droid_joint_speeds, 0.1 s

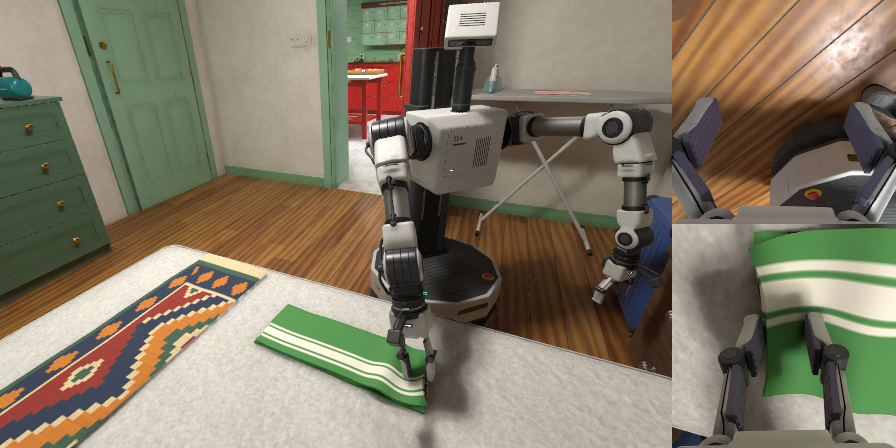R joints 113 31 63 -1 -32 13, 688 -524 545, 32 4 -95, -65 -72 -25, 34. L joints 107 0 90 0 -17 0, 563 249 407, 0 0 -100, 0 -100 0, 96. Torso joints 325. Camera 1101 -828 1122, -85 29 -45, 33 94 -3

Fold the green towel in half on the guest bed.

[0.00, 0.00, 0.00, 0.00, 0.00, 0.00, 0.66, 0.00, 0.00, 0.00, 0.00, 0.00, 0.00, 0.00, 0.000]
